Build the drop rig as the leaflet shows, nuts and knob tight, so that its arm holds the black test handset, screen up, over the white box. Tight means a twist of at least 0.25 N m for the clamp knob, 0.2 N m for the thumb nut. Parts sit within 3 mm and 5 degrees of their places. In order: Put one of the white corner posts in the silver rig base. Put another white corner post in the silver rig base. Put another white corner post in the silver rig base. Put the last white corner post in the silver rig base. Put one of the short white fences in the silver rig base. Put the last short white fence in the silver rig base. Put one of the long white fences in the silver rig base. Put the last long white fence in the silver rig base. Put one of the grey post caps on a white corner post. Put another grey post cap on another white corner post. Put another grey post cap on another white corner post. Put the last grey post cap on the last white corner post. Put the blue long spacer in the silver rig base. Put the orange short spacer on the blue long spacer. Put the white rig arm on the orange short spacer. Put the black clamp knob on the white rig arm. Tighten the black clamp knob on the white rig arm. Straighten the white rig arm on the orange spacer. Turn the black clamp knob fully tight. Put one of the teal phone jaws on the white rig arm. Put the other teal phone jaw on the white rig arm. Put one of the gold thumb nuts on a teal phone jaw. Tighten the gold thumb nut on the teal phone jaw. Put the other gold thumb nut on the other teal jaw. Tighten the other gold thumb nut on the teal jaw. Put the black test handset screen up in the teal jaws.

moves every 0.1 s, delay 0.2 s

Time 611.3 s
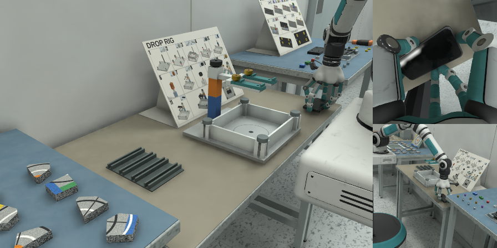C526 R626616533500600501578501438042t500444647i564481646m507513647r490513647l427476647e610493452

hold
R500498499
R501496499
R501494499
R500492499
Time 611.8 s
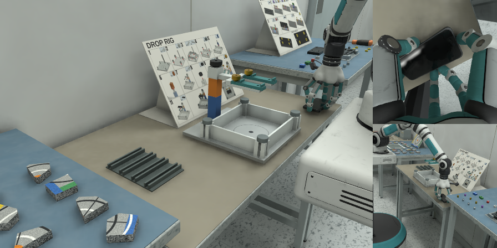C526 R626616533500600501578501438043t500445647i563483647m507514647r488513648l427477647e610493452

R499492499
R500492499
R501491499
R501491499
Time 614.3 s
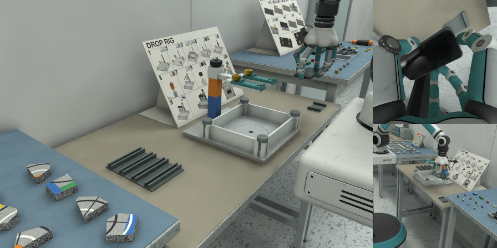C526 R607579517500600500580500440043t500445647i563483647m507514647r488513648l427477647e599466428

R479476483500499500500
R478477483
R477482481
R477487479
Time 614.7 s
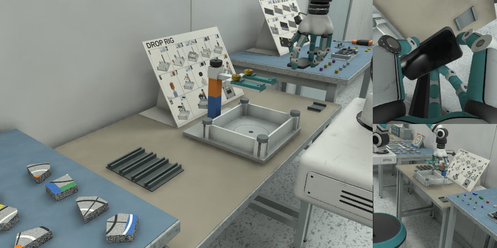C526 R599570511500600501581500441043t500445647i563483647m507514647r488513648l427477647e596462421

R477491478500499501500
R476494478
R475496478500499501500
R475497479500499501500
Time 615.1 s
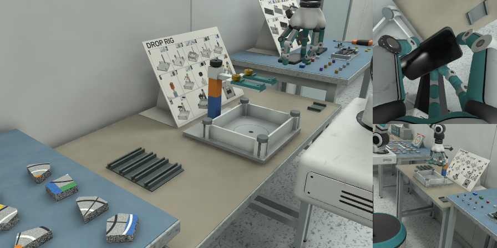C526 R588565502500600501581501441043t500445647i563483647m507514647r488513648l427477647e593457412

R474497478500499501500
R473497477500499501500
R473498477
R473498478500499501500
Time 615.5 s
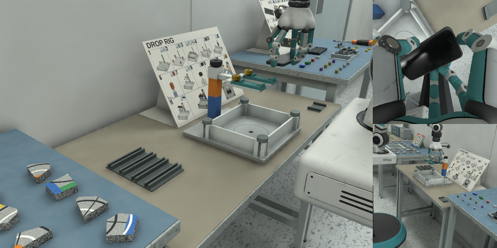C526 R575564492499600501582502443043t500445647i563483647m507514647r488513648l427477647e591454402

R476499479
R480500480
R482501481
R483501483
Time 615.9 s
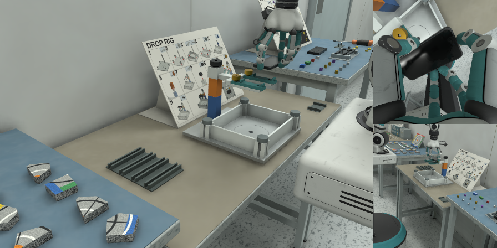C526 R566564483499600502582502443043t500445647i563483647m507514647r488513648l427477647e590453397

R485501484
R488502485
R492504488
R494505493
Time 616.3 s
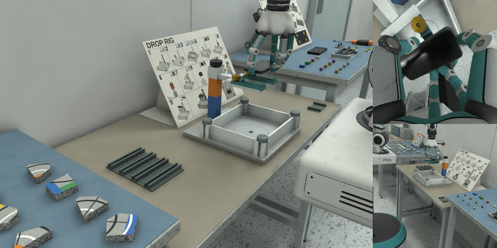C526 R558565476498600502582502443043t500445647i563483647m507514647r488513648l427477647e590452393

R497507497500500501500
R499507500
R500505501
R500503501
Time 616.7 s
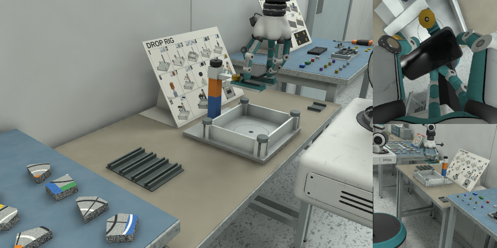C526 R556568473498600501582503444043t500445647i563483647m507514647r488513648l427477647e589452392

hold
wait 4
R502499500
hold
hold
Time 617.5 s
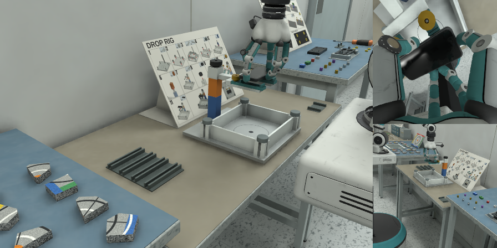C526 R556570474498600501582503444043t500445647i563483647m507514647r488513648l427477647e589452393

hold
R501500499
hold
R501502498
R501503498
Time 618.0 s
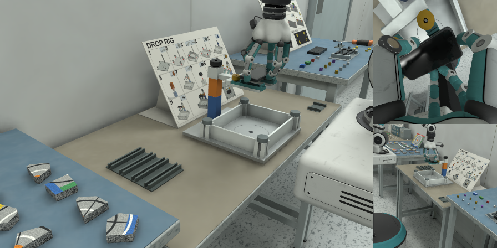C526 R556570474498600501582503444043t500445647i563483647m507514647r488513648l427477647e589452393

R501503498
R501502499
hold
hold
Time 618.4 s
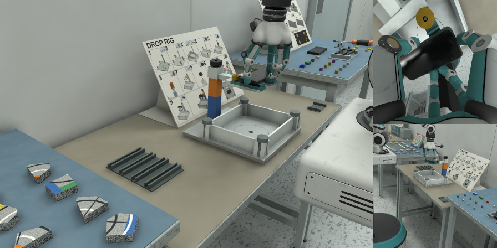C526 R556571473498600501582503444043t500445647i563483647m507514647r488513648l427477647e589452393

hold
R500499500
R500500500
R500501500
R500501500500499500500
R500501500
R501502500
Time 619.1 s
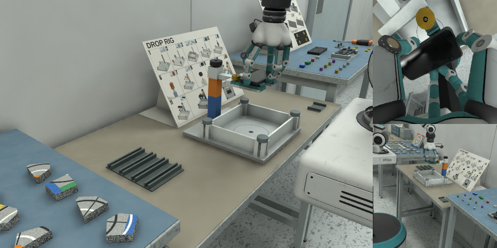C526 R556572473498600501582503444043t500445647i563483647m507514647r488513648l427477647e588452394

R501502500
R501502499
R501501499
hold
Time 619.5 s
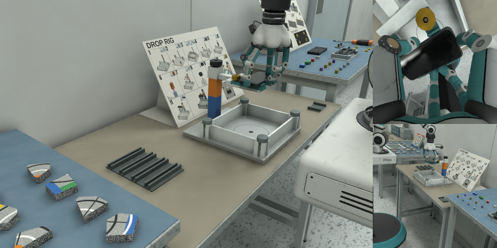C526 R556573474498600501583503444043t500445647i563483647m507514647r488513648l427477647e588452395

R501500500
hold
hold
hold
R500500500
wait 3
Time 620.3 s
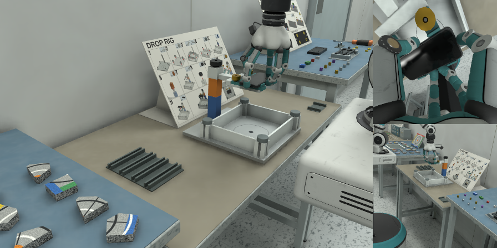C526 R556574473498600502583503444043t500445647i563483647m507514647r488513648l427477647e588452395

Rt500487499i508497500m502503500r498503500l499500501
Rt500481499i510497499m503504500r497504500l500500501
R501500500t500480499i511496498l501500502
R501500500t500493499i507498499m503503500l498499501
Rt500506500i503499501m500499500r500499500l496499500
Rt500510501i500500501m499498500r501498500l494498499
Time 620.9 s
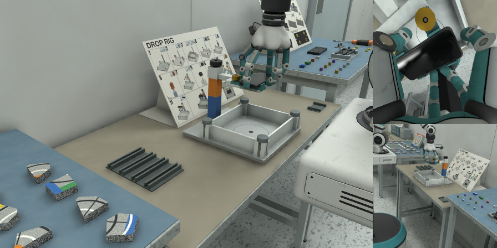C526 R556574473498600501583503444061t500426647i573480646m509517647r486517648l426476648e588452395

Rt500509500i499499501m499498500r501500499l494498499
Ri499498500m501498500
Rt500503500i499497500r501502500
Ri500498500r500502500
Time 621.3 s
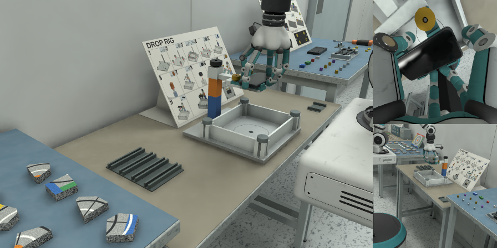C526 R556574473498600501583503444053t500436647i574479647m509516647r486516647l419474647e588452395

Rt500501500m502499500
Rm502498500
Rm503498500
Rm503497500
R500499499
R500497499
R500496499m501498499
R501494499m499498499
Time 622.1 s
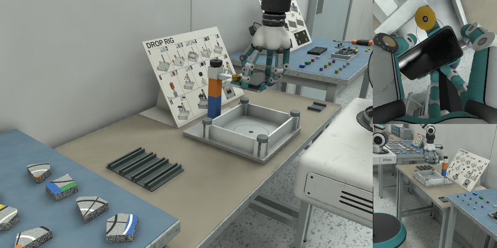C526 R556574473498600501583503444052t500439647i574476647m511515647r486518647l418474647e588452395

R501492499m498498498
R501490499m496499498
R501488499m498501500
R501484498m500502501
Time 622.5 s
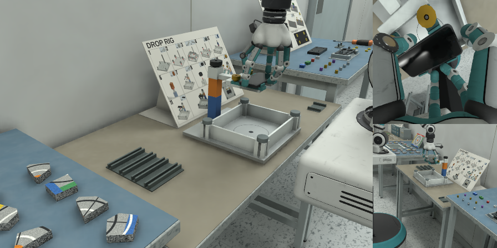C526 R556572473498600502583503444052t500439647i574476647m511513646r486518647l418474647e589452393

R501481498
R502483499
R502488500
R502493500m501500500
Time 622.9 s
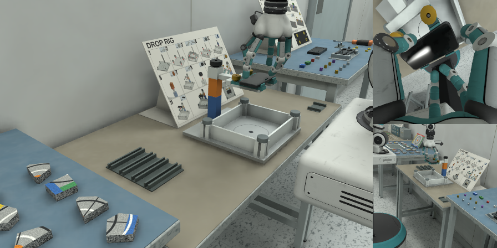C526 R556565472498600502583503444052t500439647i574476647m510514646r486518647l418474647e590451389

hold
hold
hold
R501497500t500517500i533489487m515521500r488518500l474491487
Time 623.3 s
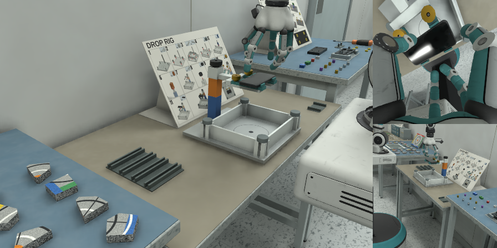C526 R557562472498600502583503444052t500439647i574476647m511515646r486518647l418474647e591451388

R503493501t500514500i535488485m514520500r487519500l470490483
R506488502t500507500i528491487m517523500r486520500l479493488
R509484502t500495500i512496492m513517500r489515500l489496491
R514482505500501500500t500490500i506498495m511514500r491513500l496499497
R519482508t500489500i505498496m509512500r492511500l496499496
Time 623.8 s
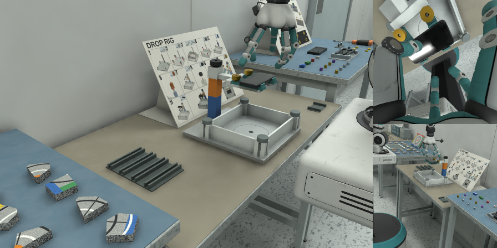C526 R558559473498600501583503444072t500451647i605466635m524533647r475534647l392465634e591451387

R522485511500502499500t500489500m507511500r492511500l497499497
R524488513500502499500t500489500m507510500r493510500l498499498
R525489513499502499500t500489500m507510500r493510500
R526490513499502499500t500489500m507510500r493509500
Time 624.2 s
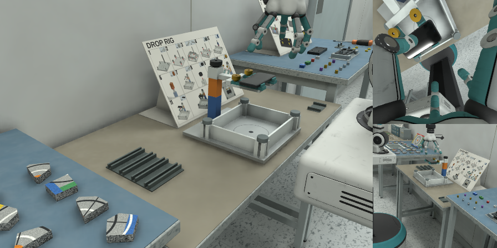C526 R565552476498600502582503443105t500439647i613463629m536549647r465549647l388464630e593451385

R525490514500502499500t500489499m507510499r493510499
R524489514500502499500t500489500m507509500r493509499
R523488513t500492500m507509499r493510499
R520489512500502499500t500488500m507509500r493509500
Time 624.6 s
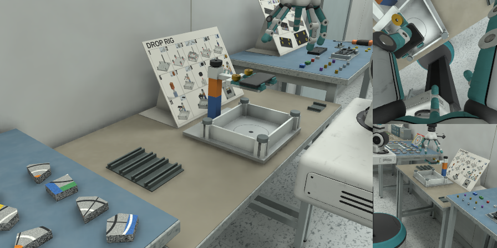C526 R576548482499600501580501440133t500425647i613463629m544561647r456560647l387463629e593451387

R514492508t500493500r495507500
R509495505t500495500
R504497502500500500500t500498500
Rt500499500
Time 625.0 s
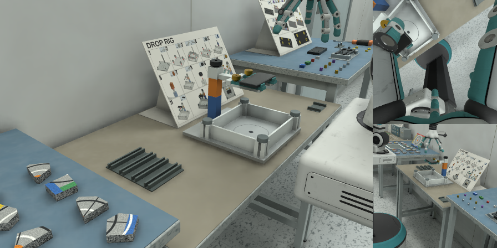C526 R585543487500600500579500438158t500411647i613463629m553572646r447573647l387463629e594451390

hold
hold
hold
hold
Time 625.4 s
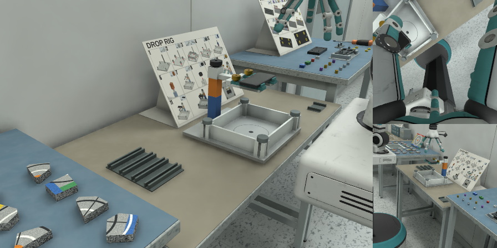C526 R585543488500600500579500438158t500410647i613463629m553573647r447573647l387463629e594451390

hold
hold
hold
hold
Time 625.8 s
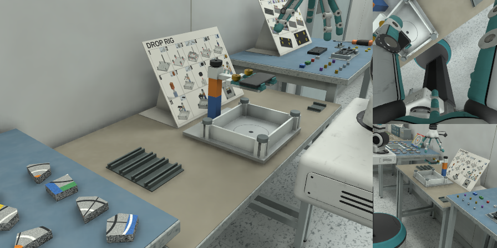C526 R585543488500600500579500438158t500410647i613463629m553573647r447573647l387463629e594451390

hold
hold
hold
hold
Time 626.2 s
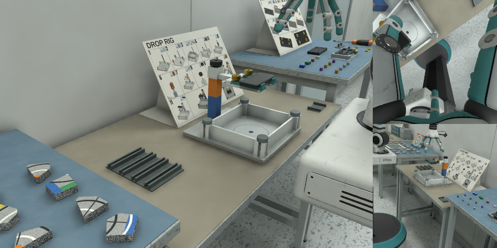C526 R585543487500600500579500438158t500410647i613463629m553573647r447573647l387463629e594451390

done
